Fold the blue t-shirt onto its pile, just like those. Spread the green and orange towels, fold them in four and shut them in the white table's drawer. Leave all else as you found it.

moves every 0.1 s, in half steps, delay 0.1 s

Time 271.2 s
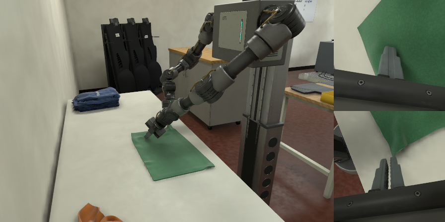C522 R503653593508587451401499484006e537570670 L464660552442574534564568463000e543572494

R507514447 L503510492
R506516450 L503510492
R504518464
R501518484 L504512494
R502518495
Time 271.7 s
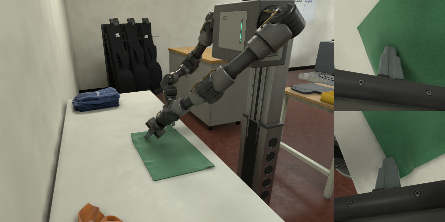C522 R505657582508586450401500484000e536577662 L464660552441574534564568463000e543573494

R504518494
R504518494
R502518495
R505512502
R513508507
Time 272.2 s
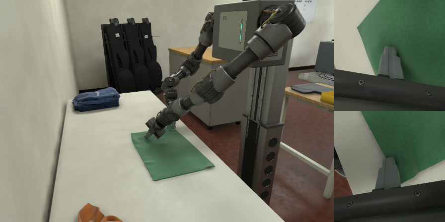C522 R506661581508586450401500484000e537579659 L464660552441573534563568463000e543573494

R516508510
R515508512
R516508514
R516508514
hold
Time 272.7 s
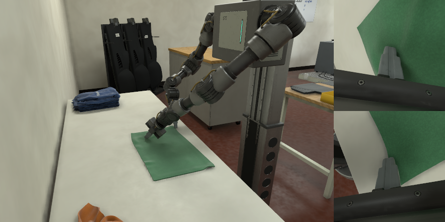C522 R509661583508586450401499484000e539578662 L464660552441573534563568463000e543573494

hold
R504508503
hold
R503504505 L504508494
R500486509504504498500 L509490487497496495500
R496464513506508499500 L512470480496490493500
R491448513506510499500e501480524 L513452478497488495500
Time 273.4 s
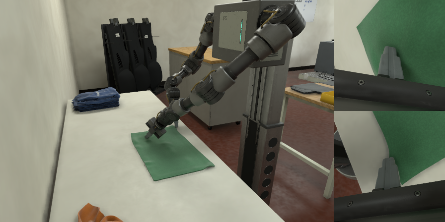C522 R510661584508586450401500484000e540577664 L464660551441574534564567463000e543573490

R488446513505510502514 L517448476497488495514
R475462508507504505507 L519460450495484491507
R458478501510496511510 L523474426495482487510e502494425
R446486496511492512500 L525482413496480484500e510496423
R443486493511490512506 L527484412498480483506e514498430
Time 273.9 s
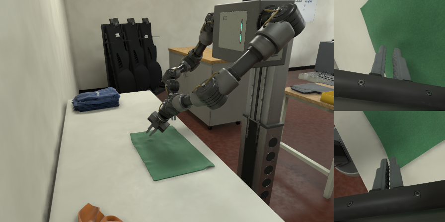C522 R504649587502590456401496489008e537573667 L470649540444580522574560470008e542572472

R444486492511490512500 L532488412498480483500e519500436
R448486495511490512505 L533488411496482484504
R449486497511492512500 L533486411496482484500
R447486498509492513504 L531484410496480484505
R447486498509490513500 L530486409496480484500
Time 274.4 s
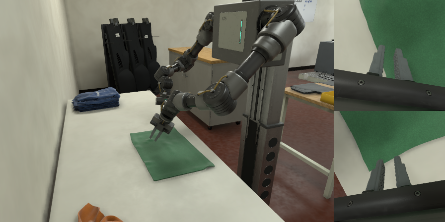C522 R490645585495593464403487480019e527573661 L478645517453587511586549483018e547572455

R447484498512490514505 L532486409496480484505
R446484496512492514500 L531486408495480482500
R447486493511492512500 L530488409495480482500
R451494483513494504500 L526498415499478480500
R451504471516498496500e429486435 L521508422503476479500
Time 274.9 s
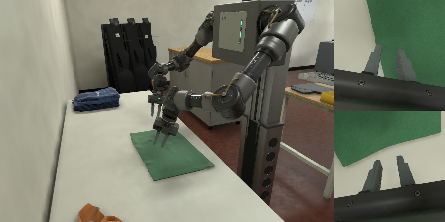C522 R475642584486595472407477471028e518572655 L486641493464593501593536498028e553571444

R451510465518500491500e415474426 L515514427504476478500
R447512466520500490500e415466422 L513514428503476479500
R449510466518500491500e422464417 L516514427502476477500
R449508466518502491500e430462410 L518510426504476478500e487476484
R449510466519502493500e440468400 L517508428504476478500e481466480
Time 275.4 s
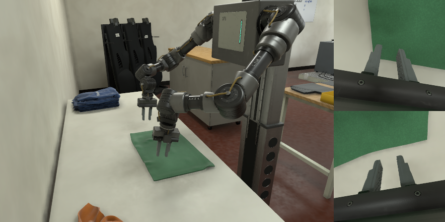C522 R462644576492599487406488467028e499566636 L490644473483599497597517519028e552568440

R452510468517500494500 L516508435503478480500e477462482
R469506480512500496500 L509506460501486488500e483472489
L503502485500494496500e492488497
R501500502
hold
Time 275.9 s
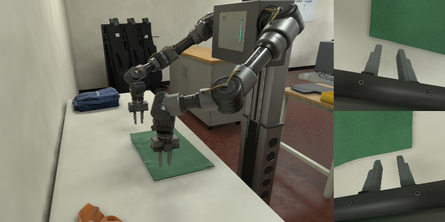C522 R453646569497600499406497467028e489560618 L493646460497600499594503534028e549561436

hold
hold
R498502496 L498502496
hold
L500500500
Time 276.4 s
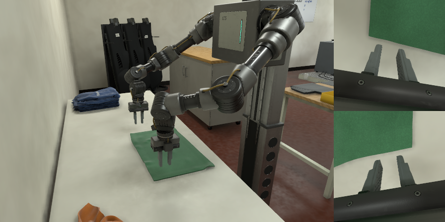C522 R453646570497600499406496467028e489560618 L493646460497600499594503534028e549561436

hold
L500500500
hold
B504500500
B515500500
